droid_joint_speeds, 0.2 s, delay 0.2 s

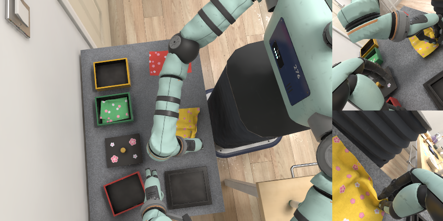R joints 70 -1 -64 59 127 -112 -63, 354 120 23, 0 0 -100, -98 22 1, 0, tips 12 37 102, 18 45 105, 3 45 104. L joints 51 61 -40 94 125 -84 -31, 497 217 121, 0 0 -100, -4 100 0, 52, tips 12 -7 104, 18 -72 105, 3 -72 105. Torso joints 211. Base. Camera 440 169 918, -3 -21 -98, -97 23 -2

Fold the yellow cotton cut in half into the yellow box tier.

[-0.01, -0.03, 0.00, -0.07, -0.03, 0.01, -0.05, 1.00, 0.000, 0.000, 0.000, 0.000, 0.000, 0.000, 0.000, 0.000, 0.000, 0.00, 0.00, 0.00, 0.00, 0.00, 0.00, 0.00, 0.35, 0.000, 0.000, 0.000, 0.000, 0.000, 0.000, 0.000, 0.000, 0.000, 0.000, 0.000, 0.000, 0.00]
